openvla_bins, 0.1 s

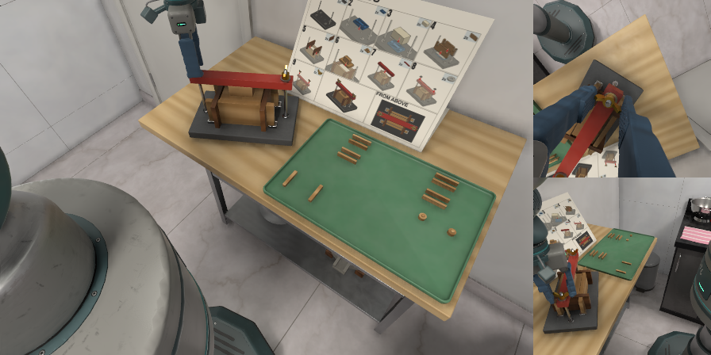R -172 -280 784, 4 60 80, -10 -79 60, 40. Camera 1412, -5 -60 -80

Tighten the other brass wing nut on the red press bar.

128 128 128 128 129 130 87
